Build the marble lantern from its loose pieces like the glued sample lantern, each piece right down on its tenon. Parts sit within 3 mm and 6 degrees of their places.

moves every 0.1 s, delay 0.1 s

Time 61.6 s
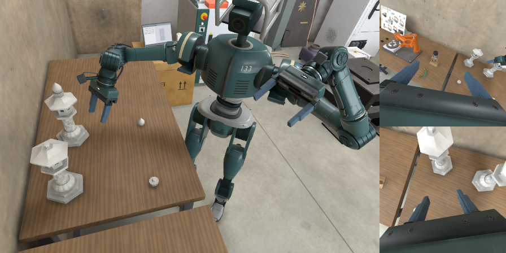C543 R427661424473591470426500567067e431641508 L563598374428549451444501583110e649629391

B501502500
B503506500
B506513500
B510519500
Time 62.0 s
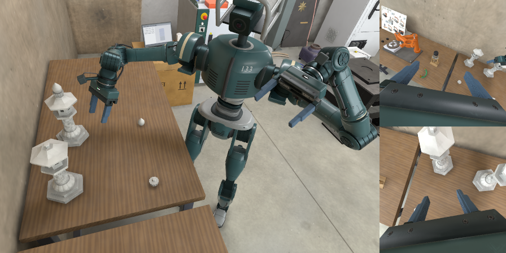C543 R428661423473591470426500567067e432641507 L564598373428549451444501583110e650629390

B512525501
B514529501
B516532500
B517533500
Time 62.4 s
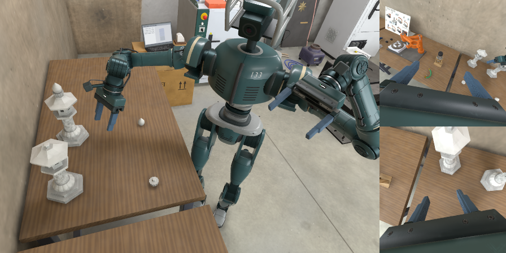C543 R437661412473591470426500567067e439641498 L572598363428549451444501583110e657629381

B516533501
B515531501
B514528500
B512524500
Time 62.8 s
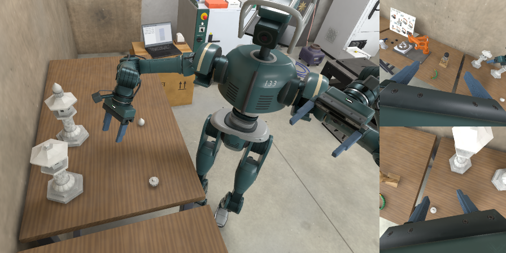C543 R447661399473591470426500567067e450641485 L583598350428549451444501583110e668629369

B510519500
B506513500
B503507500
hold
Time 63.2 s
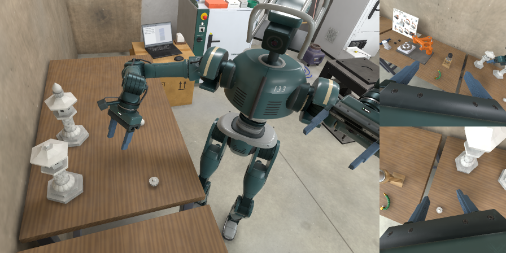C543 R453661392473591470426500567067e456641477 L588598343428549451444501583110e674629361

hold
hold
hold
R501501500
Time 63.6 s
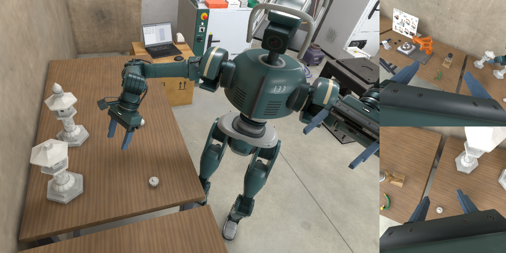C543 R452661393473591470426500567067e456641477 L588598343428549451444501583110e674629361

R505509502
R511519504500499500500
R517531506500496500500
R522540507500494500500
